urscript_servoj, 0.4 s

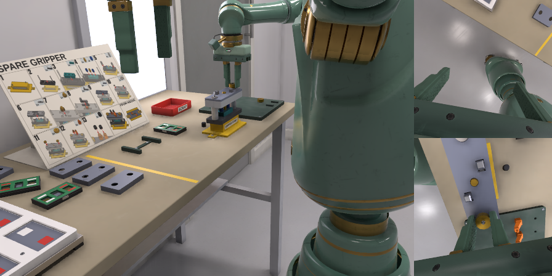R joints 74 84 -67 128 -128 109 113, 368 -368 124, 0 1 -100, 97 -25 0, 23. L joints 16 131 11 125 162 -95 62, 338 334 323, 0 0 -100, 0 -100 0, 110. Torso joints 285. Base. Camera 118 826 400, 26 -90 -35, -96 -26 -4
servoj([1.2896, 1.4580, -1.1672, 2.2328, -2.2373, 1.8979, 1.9772]) # right
rq_move(201) # right
servoj([0.2756, 2.2901, 0.1877, 2.1895, 2.8309, -1.6649, 1.0804]) # left
rq_move(0) # left
set_torso([0.285])
set_base([0.000, 0.000, 0.0000])

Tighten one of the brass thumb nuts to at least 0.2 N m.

servoj([1.2896, 1.4566, -1.1681, 2.2310, -2.2380, 1.8978, 1.9681]) # right
rq_move(176) # right
set_base([0.000, 0.000, 0.0002])
